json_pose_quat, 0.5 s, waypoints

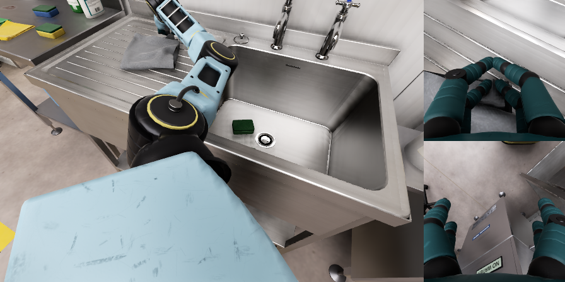R 418 -242 1033, 0 0 -100, 0 100 0, 112, tips 19 -66 131, 19 66 131, -19 66 131, -19 -66 131. L 200 914 953, 18 74 -65, 97 -23 0, 0, tips 19 3 132, 19 -7 133, -19 -10 133, -19 8 133. Camera 78 71 1301, 20 56 -80, 94 -34 0
{"right": {"position": [0.418, -0.242, 1.033], "rotation": [0.001, 0.000, -1.000, 0.001], "gripper": 0.112, "thumb": [0.019, -0.066, 0.131], "index": [0.019, 0.066, 0.131], "middle": [-0.019, 0.066, 0.131], "ring": [-0.019, -0.066, 0.131]}, "left": {"position": [0.200, 0.914, 0.953], "rotation": [0.258, -0.712, -0.565, -0.327], "gripper": 0.000, "thumb": [0.019, 0.003, 0.132], "index": [0.019, -0.007, 0.133], "middle": [-0.019, -0.010, 0.133], "ring": [-0.019, 0.008, 0.133]}}

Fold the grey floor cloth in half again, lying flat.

{"right": {"rotation": [0.001, 0.000, -1.000, 0.000]}, "left": {"position": [0.201, 0.914, 0.943], "rotation": [0.258, -0.714, -0.565, -0.323], "thumb": [0.019, -0.011, 0.124], "index": [0.019, 0.016, 0.120], "middle": [-0.019, 0.014, 0.120], "ring": [-0.019, -0.016, 0.120]}}
